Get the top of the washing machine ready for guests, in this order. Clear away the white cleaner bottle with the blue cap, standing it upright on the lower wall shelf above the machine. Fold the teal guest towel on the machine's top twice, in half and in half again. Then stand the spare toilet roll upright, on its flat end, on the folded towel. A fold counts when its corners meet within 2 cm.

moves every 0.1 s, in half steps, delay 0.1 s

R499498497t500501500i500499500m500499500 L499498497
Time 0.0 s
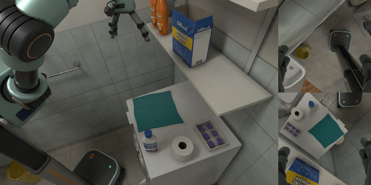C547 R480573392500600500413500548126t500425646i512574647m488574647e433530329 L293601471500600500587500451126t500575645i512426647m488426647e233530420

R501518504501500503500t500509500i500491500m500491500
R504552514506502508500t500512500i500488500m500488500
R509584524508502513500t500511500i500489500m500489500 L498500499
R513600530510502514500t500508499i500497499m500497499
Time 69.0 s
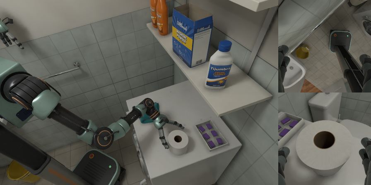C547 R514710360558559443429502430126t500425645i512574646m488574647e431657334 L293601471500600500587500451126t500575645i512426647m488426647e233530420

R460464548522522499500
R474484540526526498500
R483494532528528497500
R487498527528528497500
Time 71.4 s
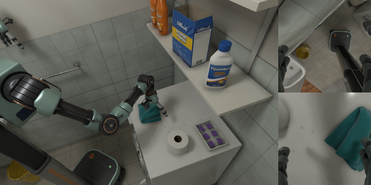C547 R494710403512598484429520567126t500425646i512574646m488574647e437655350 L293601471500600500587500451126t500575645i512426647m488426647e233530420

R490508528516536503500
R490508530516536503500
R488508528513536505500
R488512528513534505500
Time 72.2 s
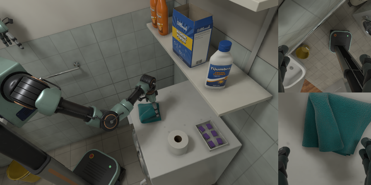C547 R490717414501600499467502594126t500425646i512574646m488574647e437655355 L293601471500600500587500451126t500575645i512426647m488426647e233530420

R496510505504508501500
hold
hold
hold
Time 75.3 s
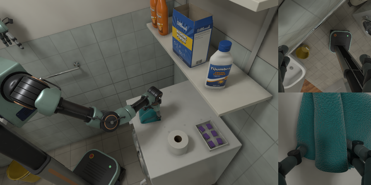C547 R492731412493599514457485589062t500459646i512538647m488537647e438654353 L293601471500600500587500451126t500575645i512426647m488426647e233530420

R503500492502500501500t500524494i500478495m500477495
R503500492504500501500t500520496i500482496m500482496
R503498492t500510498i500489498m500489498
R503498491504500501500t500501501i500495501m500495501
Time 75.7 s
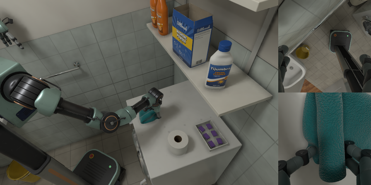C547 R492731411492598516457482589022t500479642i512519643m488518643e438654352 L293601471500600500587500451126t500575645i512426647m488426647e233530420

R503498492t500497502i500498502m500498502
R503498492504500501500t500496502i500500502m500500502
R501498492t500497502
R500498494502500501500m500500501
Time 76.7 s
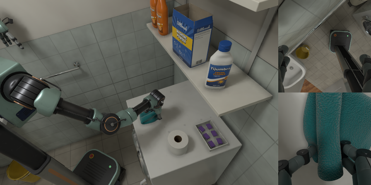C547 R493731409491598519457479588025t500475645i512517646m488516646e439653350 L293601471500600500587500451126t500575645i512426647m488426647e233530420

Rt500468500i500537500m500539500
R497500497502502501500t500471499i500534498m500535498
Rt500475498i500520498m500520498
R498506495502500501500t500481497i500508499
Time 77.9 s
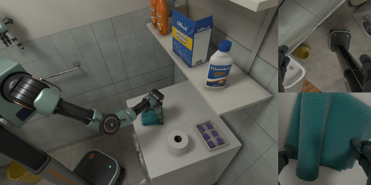C547 R493731409492598517457481588108t500433643i512558647m488559647e439653349 L293601471500600500587500451126t500575645i512426647m488426647e233530420

R496502501t500506502
R495502502500500500500t500507502
R495502502498500499500t500507502
R494502504t500507501
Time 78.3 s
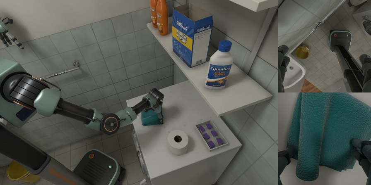C547 R493731409493599516457483589104t500437645i512558647m488558647e439654350 L293601471500600500587500451126t500575645i512426647m488426647e233530420

R494502506500500500500
R494502506500500500500t500504500
R494502506500500500500t500503500
R494500506500500500500
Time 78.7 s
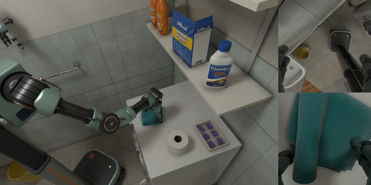C547 R492731410493599514457484589099t500442646i512558647m488558647e438654351 L293601471500600500587500451126t500575645i512426647m488426647e233530420

R494500506498500499500
R494500506
R496500507t500500501
R496498507500500500500
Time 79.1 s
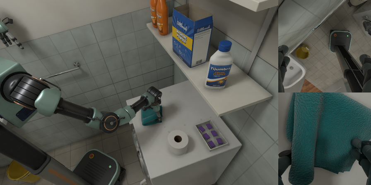C547 R491731412494599513457486589098t500443646i512558647m488558647e437654353 L293601471500600500587500451126t500575645i512426647m488426647e233530420

R495490509
R492482510500502500500t500500499
R492470510498504499500
R489462507494508498500t500499500
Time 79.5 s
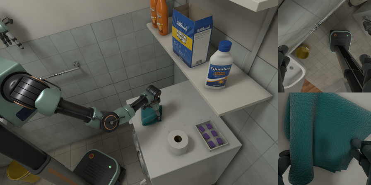C547 R491729414494599512458487590099t500442646i512558647m488558647e437655353 L293601471500600500587500451126t500575645i512426647m488426647e233530420

R485456501491514495500t500499500
R480454495487518495500t500499500
R481458494485518495500
R483466494487516495500
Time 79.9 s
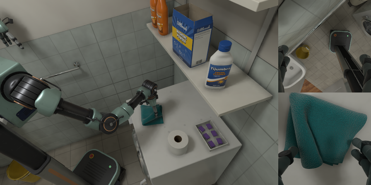C547 R488721414498600506465493594100t500441646i512558647m488558647e436655351 L293601471500600500587500451126t500575645i512426647m488426647e233530420

R489480496492510497500
hold
R501498498
hold
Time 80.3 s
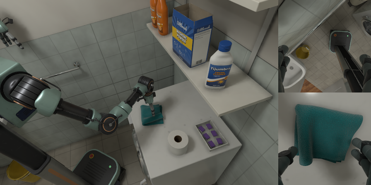C547 R486717414500600500473500596100t500441645i512558647m488558647e435656352 L293601471500600500587500451126t500575645i512426647m488426647e233530420

hold
R501494492501522504500t500504500i500497500m500497500
R505492487501544511500t500512500i500489500m500489500
R508488482501560515500i500489500m500489500
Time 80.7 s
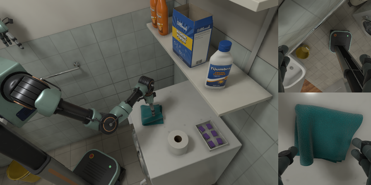C547 R486716413499600500478500597099t500442645i512558647m488558647e436656352 L293601471500600500587500451126t500575645i512426647m488426647e233530420

R510488478502566518500t500508500i500489500m500489500
R510488476502570520500t500504500i500489500m500489500
R510488476502572520500t500504500i500488500m500489500
R510488478502570520500t500505500i500488500m500488500
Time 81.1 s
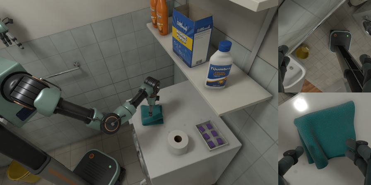C547 R488714409486599505530499595072t500453646i512542647m488543647e442651348 L293601471500600500587500451126t500575645i512426647m488426647e233530420

R510488478501572522500t500507500i500490500m500490500
R510488478500572523500t500508500i500495500m500495500
R509488480501572522500t500507500i500499500m500499500
R509490480503572522500t500507499i500493499m500494499
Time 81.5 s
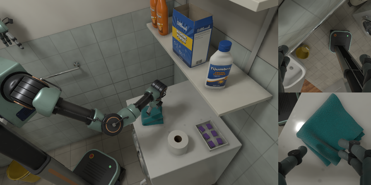C547 R490712405476596515573507567054t500461646i512532647m488533647e446646342 L293601471500600500587500451126t500575645i512426647m488426647e233530420

R509492480502570524500t500503500i500498500m500498500
R509492480500570525500t500502500i500498500m500498500
R510494482500570525500t500511498i500493498m500492498
R510498482500570525500t500503500i500501500m500501500
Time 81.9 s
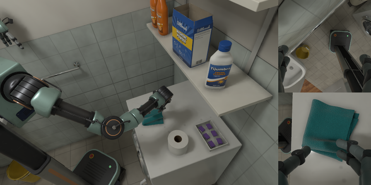C547 R493710401472591529595522523047t500466645i512529647m488530647e447643335 L293601471500600500587500451126t500575645i512426647m488426647e233530420

R510502484502570526500m500502500
R509502486502570526500
R506506487502568526500
R506510489501570528500
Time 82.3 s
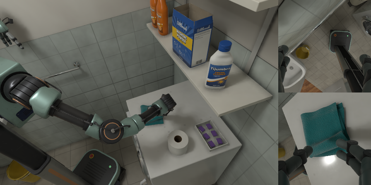C547 R495711399473586542591538481044t500469645i512529647m488530646e448641330 L293601471500600500587500451126t500575645i512426647m488426647e233530420

R507514492500568530500
R506516494500568530500
R503518497502568530500
R503520497503566528500
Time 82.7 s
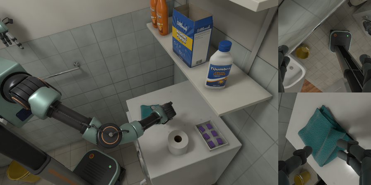C547 R497714398480581555561554442044t500469645i512530647m488530646e446640324 L293601471500600500587500451126t500575645i512426647m488426647e233530420

R503518497502562526500
R501516496502554524500
R501512498502542520500
R500506500502524511500
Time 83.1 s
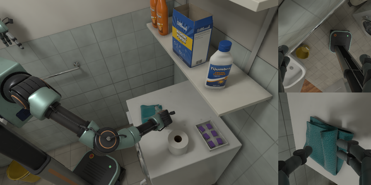C547 R498718398490577563519563425044t500469645i512530647m488530646e444640320 L293601471500600500587500451126t500575645i512426647m488426647e233530420

hold
R499498497
hold
R498498499498498499500
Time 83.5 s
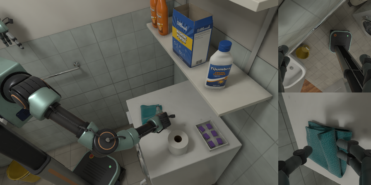C547 R498719398493576564508565424044t500469645i512530647m488530646e443641319 L293601471500600500587500451126t500575645i512426647m488426647e233530420

R496500505490496499500
R495504513480496497500
R496508518474494495500
R497512520474494495500
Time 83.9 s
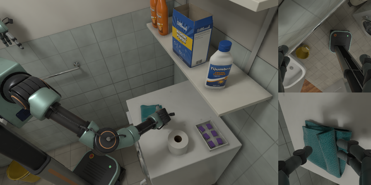C547 R498720399493582556510557418045t500469645i512530647m488530646e443642321 L293601471500600500587500451126t500575645i512426647m488426647e233530420

R499516516480496495500
R497520514490498499500
R496520511
R497516509
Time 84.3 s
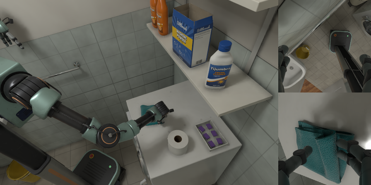C547 R498724403493588546514547413045t500469645i512530647m488530646e442646329 L293601471500600500587500451126t500575645i512426647m488426647e233530420

R496508505
hold
R498500499
hold
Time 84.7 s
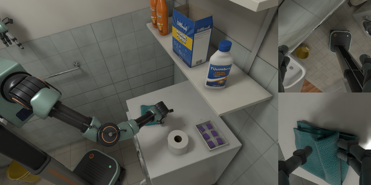C547 R498726404493588546514547413045t500469645i512530647m488530646e442648332 L293601471500600500587500451126t500575645i512426647m488426647e233530420

Rt500504500i500496500m500496500
Ri500495500
Rt500504500i500495500m500496500
Rt500504500i500495500m500496500
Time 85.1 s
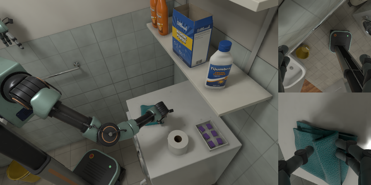C547 R498726404493588546514547413037t500472645i512526647m488527646e442648332 L293601471500600500587500451126t500575645i512426647m488426647e233530420

Rt500504500i500495500m500496500
Rt500504500i500495500m500496500
Rt500504500i500495500m500496500
Rt500504500i500495500m500496500
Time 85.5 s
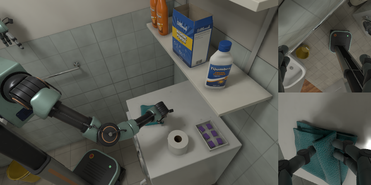C547 R498726404493588546514547413027t500477645i512520647m488522646e442648332 L293601471500600500587500451126t500575645i512426647m488426647e233530420

Rt500504500i500495500m500496500
Rt500504500i500495500m500496500
Rt500504500i500495500m500496500
Rt500504500i500495500m500496500
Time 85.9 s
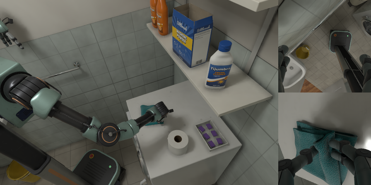C547 R498726404493588546514547413019t500481645i512515647m488519646e442648332 L293601471500600500587500451126t500575645i512426647m488426647e233530420

Rt500504500i500495500m500496500
Rt500504500i500495500m500496500
Rt500504500i500495500m500496500
Rt500504500i500495500m500496500
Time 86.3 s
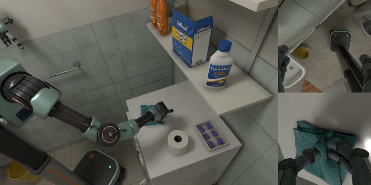C547 R498726404493588546514547413008t500486645i512509647m488513646e442648332 L293601471500600500587500451126t500575645i512426647m488426647e233530420

Rt500504500i500494499m500496500
Rt500504500i500494499m500496500
Rt500505500i500494499m500495500
Rt500506500i500493499m500495500
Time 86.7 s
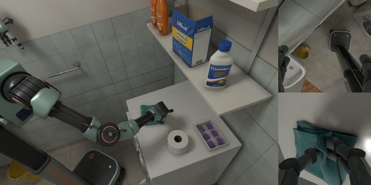C547 R498726404493588546514547413003t500488646i512507647m488510647e442648332 L293601471500600500587500451126t500575645i512426647m488426647e233530420

Rt500501499m500495500
Ri500497499m500494500
Ri500497498m500493499
Rt500503499m500493499
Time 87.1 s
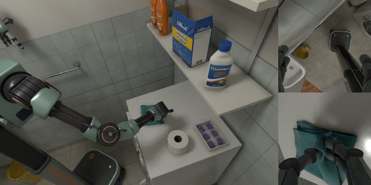C547 R498726404493588546514547413002t500487646i512506648m488506648e442648332 L293601471500600500587500451126t500575645i512426647m488426647e233530420

Rt500513495i500489495m500492496
Rt500522489i500482491m500486491
Rt500529483i500476487m500480487
Rt500528484m500480488
R499496497
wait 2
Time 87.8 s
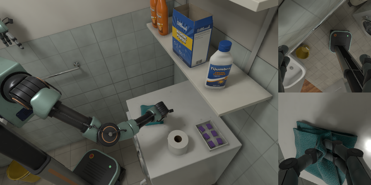C547 R498726404493588546514547413000t500489646i512504647m488504646e442648332 L293601471500600500587500451126t500575645i512426647m488426647e233530420

hold
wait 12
R508500488508506503500
R519504477515512505500
R531506472518516502500
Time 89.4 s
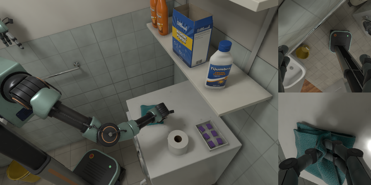C547 R500727402493586551509551415000t500489646i512504647m488504646e442647331 L293601471500600500587500451126t500575645i512426647m488426647e233530420

R537506479519518500500
R538504488520518498500
R534502495518518496500
R520502496510512495500
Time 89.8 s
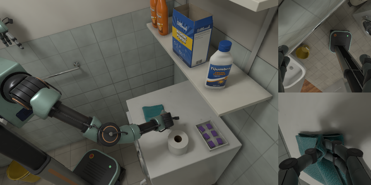C547 R507728399499579561500561421000t500489646i512504647m488504646e443647331 L293601471500600500587500451126t500575645i512426647m488426647e233530420

hold
hold
hold
R499494497t500526485i500479488m500482490
Rt500508498i500498500m500500501
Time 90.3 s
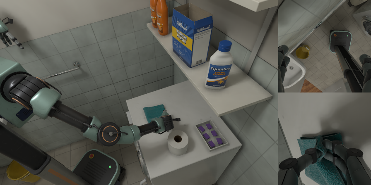C547 R509728399503577564499564423000t500489646i512504647m488504646e443647331 L293601471500600500587500451126t500575645i512426647m488426647e233530420

R499494497t500467507i500539507m500538507
R498494499t500442502i500561503m500562503
R499492497t500441498i500557499m500556500
Rt500465493i500544492m500544492
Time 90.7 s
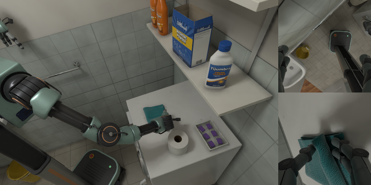C547 R509727399503577564499564423052t500462653i512531654m488532653e443647331 L293601471500600500587500451126t500575645i512426647m488426647e233530420

R495508490499500502500t500483494i500543487m500541488
R498512487i500541485m500540486
R500508470499502502500t500496499i500539484m500538485
R499500453499504502500i500535484m500534485
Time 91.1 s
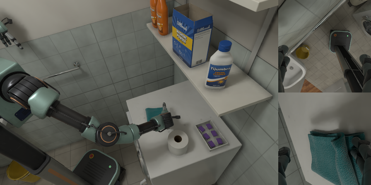C547 R509723400504577564499564423120t500425645i512562650m488562650e443645330 L291602471500600500587500451126t500575645i512426647m488426647e233530420

R495474447501498504500t500501500i500528485m500528485
R490446454504492508500
R486424472504492508500t500501500i500506496m500507495
R481424483502492507500i500485509m500486508
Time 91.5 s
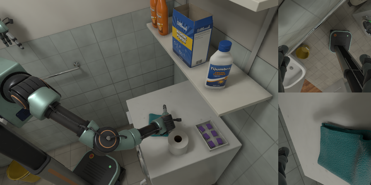C547 R508715390500577563499563423126t500425645i512596634m488595635e447634315 L293601471500600500587500451126t500575645i512426647m488426647e233530420

R481450494i500479512m500480511
R490478499501498503500i500481510m500482510
Ri500489505m500490505
R500498500
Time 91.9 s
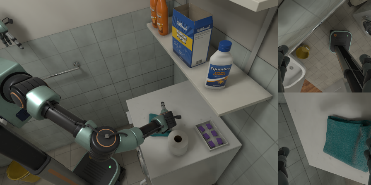C547 R506707389497577563499563423126t500425645i512579644m488579644e449627312 L292601471500600500587500451126t500575645i512426647m488426647e233530420

R500496500500498500500t500504500i500494501m500493501
R499478502499492496500t500512500i500487501m500486501
R498458506499486491500i500488500m500487500
R494460506496476488500t500510500i500489500m500488500
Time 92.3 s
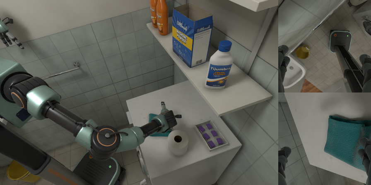C547 R506705390496577563501563423122t500430646i512569647m488568647e449626312 L293601471500600500587500451126t500575645i512426647m488426647e233530420

R492474504496470486500t500507500i500490500m500489500
R497490503497466484500t500506500i500489500m500488500
R498498499498466482500t500506500i500489500m500488500
R496502499497466484500t500506500i500489500m500488500
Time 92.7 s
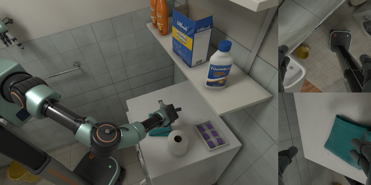C547 R505700391490580559526560424093t500442646i512553647m488551647e451623313 L293601471500600500587500451126t500575645i512426647m488426647e233530420

R497502497495466484500t500508500i500489500m500488500
R496500499495464484500t500508500i500489500m500488500
R496502499494464485500t500509500i500489500m500488500
R496502499494464485500t500509500i500488500m500488500
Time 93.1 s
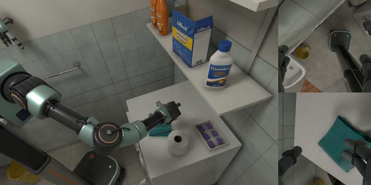C547 R505701390486583555548554431073t500450646i512541647m488539647e451626316 L293601471500600500587500451126t500575645i512426647m488426647e233530420

R496502501496466486500t500509500i500488500m500488500
R496502499496464486500t500509500i500487500m500488500
R496502499494464485500t500512500i500489500m500494500
R498500499494466485500t500512500i500494500m500495500
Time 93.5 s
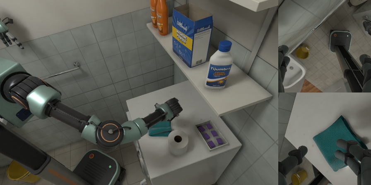C547 R505702390481586547572545447045t500462646i512526647m488523647e451631322 L293601471500600500587500451126t500575645i512426647m488426647e233530420

R498502499494466487500t500513500i500496500
R496502499494464487500t500503499i500496499m500497499
R496502499494464487500t500510496i500491497m500491497
R498502499494464487500t500503499i500498499m500499499
